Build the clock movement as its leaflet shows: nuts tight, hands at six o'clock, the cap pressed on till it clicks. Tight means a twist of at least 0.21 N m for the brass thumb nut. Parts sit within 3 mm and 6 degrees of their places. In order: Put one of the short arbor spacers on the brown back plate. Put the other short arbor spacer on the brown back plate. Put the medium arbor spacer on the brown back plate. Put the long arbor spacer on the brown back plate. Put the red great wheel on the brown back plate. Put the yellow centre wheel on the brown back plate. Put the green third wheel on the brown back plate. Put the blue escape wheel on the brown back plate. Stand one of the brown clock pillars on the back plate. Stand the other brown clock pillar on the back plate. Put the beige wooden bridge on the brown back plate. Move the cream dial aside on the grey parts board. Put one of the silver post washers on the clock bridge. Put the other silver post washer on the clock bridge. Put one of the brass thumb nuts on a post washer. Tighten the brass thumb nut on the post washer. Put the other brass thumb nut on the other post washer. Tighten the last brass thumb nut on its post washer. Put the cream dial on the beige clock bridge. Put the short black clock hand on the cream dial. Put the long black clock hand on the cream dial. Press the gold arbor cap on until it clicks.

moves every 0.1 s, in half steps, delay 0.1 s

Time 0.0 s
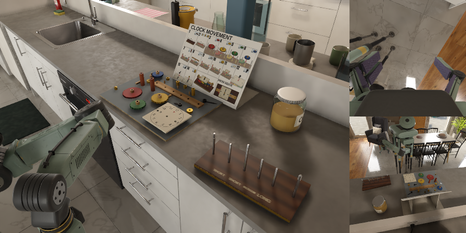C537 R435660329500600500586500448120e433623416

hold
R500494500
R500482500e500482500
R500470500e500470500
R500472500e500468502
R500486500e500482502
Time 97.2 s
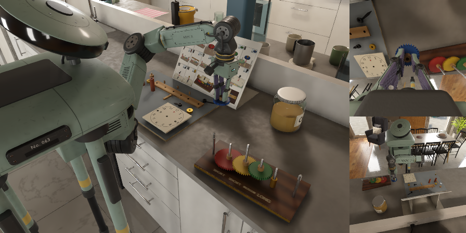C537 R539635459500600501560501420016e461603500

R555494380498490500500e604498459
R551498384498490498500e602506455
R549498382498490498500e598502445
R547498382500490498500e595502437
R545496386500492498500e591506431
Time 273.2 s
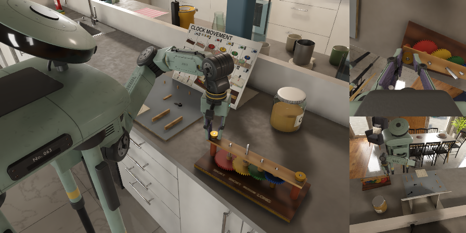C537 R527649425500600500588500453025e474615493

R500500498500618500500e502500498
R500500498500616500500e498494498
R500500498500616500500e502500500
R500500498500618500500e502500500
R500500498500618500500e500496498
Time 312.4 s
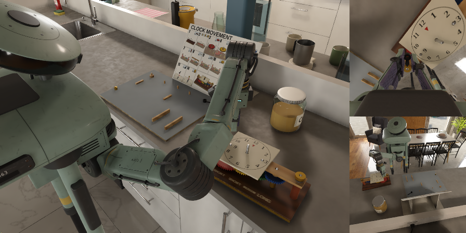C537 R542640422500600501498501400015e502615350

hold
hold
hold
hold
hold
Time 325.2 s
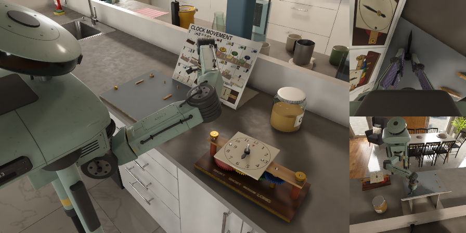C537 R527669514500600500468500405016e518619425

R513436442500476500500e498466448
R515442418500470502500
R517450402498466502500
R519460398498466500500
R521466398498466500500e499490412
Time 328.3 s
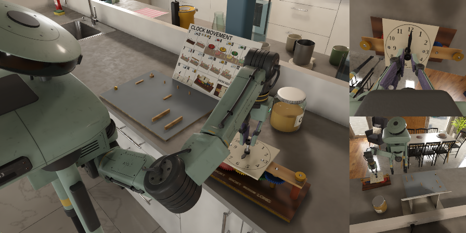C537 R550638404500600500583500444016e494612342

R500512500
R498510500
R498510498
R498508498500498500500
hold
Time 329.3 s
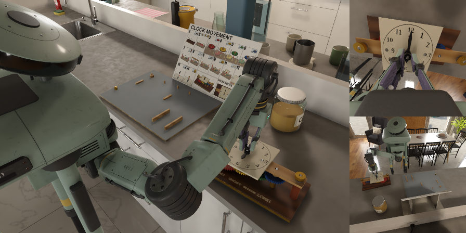C537 R550644404500600500583500445016e494615341

hold
R496504500500500502515
hold
hold
hold
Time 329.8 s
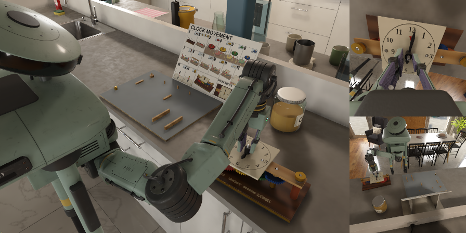C537 R550645404500600500583500445026e494616340

R502500498500500500490
hold
R500500500
hold
hold
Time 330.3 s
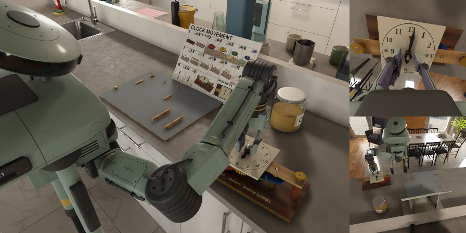C537 R550645404500600500583500445030e494617340

hold
R500500500500500500508
hold
hold
hold
hold
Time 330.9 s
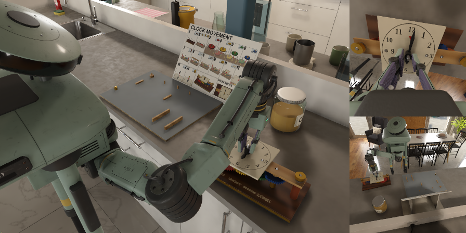C537 R550645404500600500583500445021e494617340

hold
hold
hold
R500500500500500500484
hold
hold
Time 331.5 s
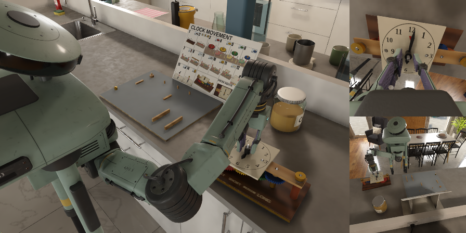C537 R550645404500600500583500445024e494617340

hold
hold
hold
R500500500500496500500e496494500
R500500500500490500500
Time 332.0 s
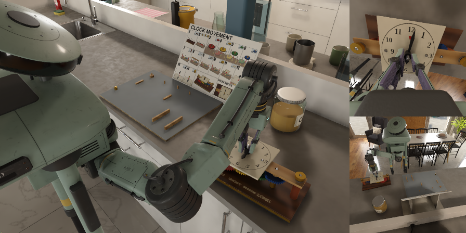C537 R550645404500600500584500445017e494617340

R500500500500486500500
R500500500500484500500e496494500
R500500500500488500500
R500500500500494500500
R500500502502498500514
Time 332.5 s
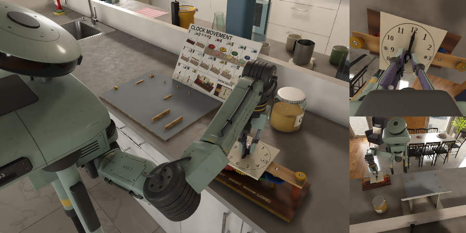C537 R550646404500600500589500455017e494615340

hold
hold
R500500500500500500496
hold
hold
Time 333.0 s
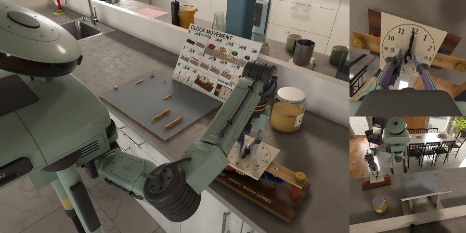C537 R550646404500600501589500455029e494616340

hold
hold
R500500500500500500509
hold
hold
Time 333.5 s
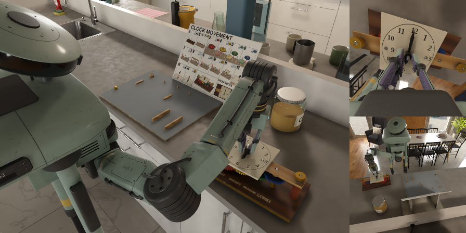C537 R550646404500600501589500455023e494616340

hold
hold
hold
R498478500
R494456504e498470512
R474440528500504500505e504468520
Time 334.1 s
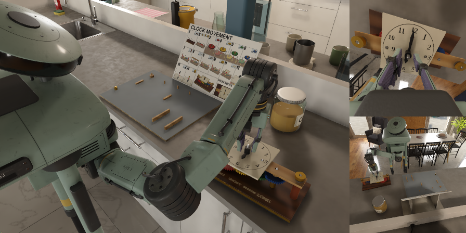C537 R550643404500600501589500455028e494615340

R449440556e516480528
R429458581498506500500e526492534
R419482595498506500497
R415502599500506502500e530494538
R413512595500506502500
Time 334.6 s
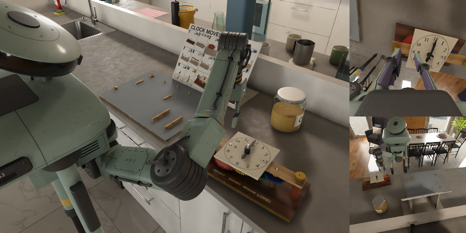C537 R533632423501600500587499451031e497609348

R411516597502506502500e530492548
R407516601502506502500
R407518605502506502500e533484570
R413516601500506500500
R413518599502506502500e529480584
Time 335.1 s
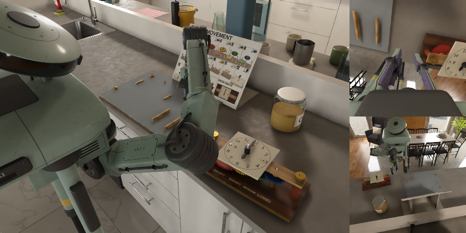C537 R510636449500600500584500446031e505606362

R413518597502506502500e533492594
R409518601502506502500e539506612
R405518603502506502500e531506624
R405518601502506502500e521508630
R401520603502506500500e513514642
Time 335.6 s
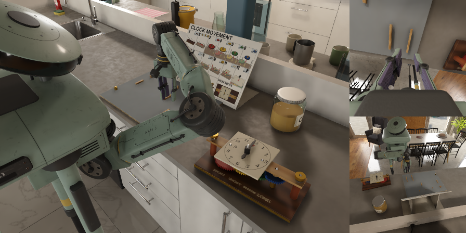C537 R486640475500600500581500441031e513603389

R407522601502506500500e501514638
R411522599502506502500e491518636
R413522597502506502500e479518632
R411522599502506500500
R407520601502506500500e449508622
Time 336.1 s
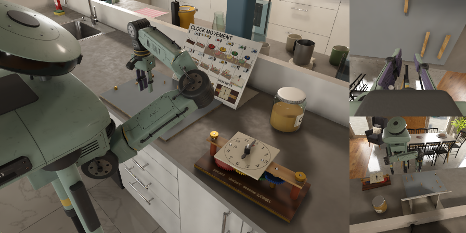C537 R461646501500600499578500437031e512606426

R407518599502506500500e443522623
R409518599502504500500
R409518599502506500500
R409524601502506500500
R409530601504506500500e409514587
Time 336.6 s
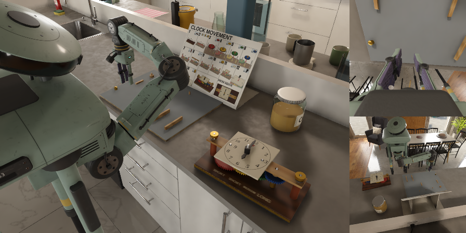C537 R437650528500600499574499433031e495609458

R419534593504506500500e411514573
R427534581e417520561
R445542562502504500500e440526545
R464548544e462526530
R486540522
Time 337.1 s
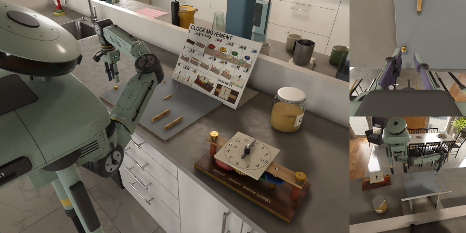C537 R417660548500600499571499430031e472615477

R498526508
R502514502
hold
R502502500
hold
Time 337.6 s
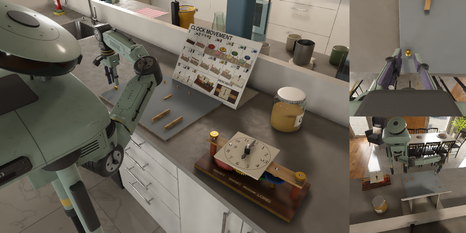C537 R416665550500600500571500430031e470618479

hold
hold
R500512500
R502524500
R502528500
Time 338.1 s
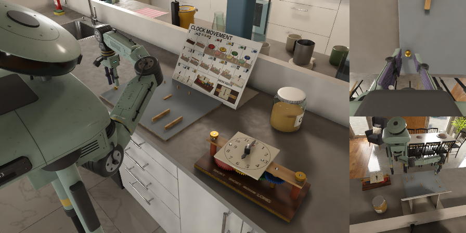C537 R417666550500600500571500430031e471618479

R502526498
R502520498
R500512500
hold
hold
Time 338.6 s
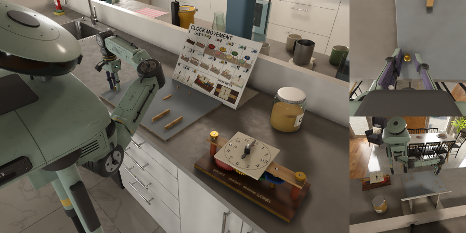C537 R417672550500600500571500430031e473621479

R500500500500500500477
hold
hold
hold
hold
hold
